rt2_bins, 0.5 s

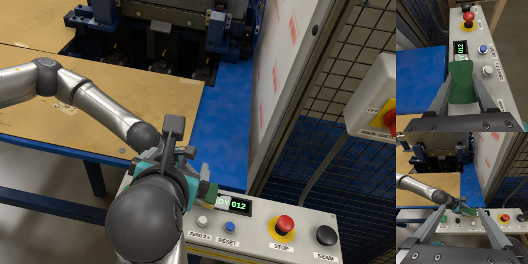R 393 -92 291, 55 56 -63, 66 -75 -9, 80. L 508 -39 14, 46 -46 -76, -71 -71 0, 46. Camera 220 -332 695, 44 51 -74, 82 -56 10

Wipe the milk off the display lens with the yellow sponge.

0 128 128 128 128 128 128 0 168 88 125 128 128 128 115
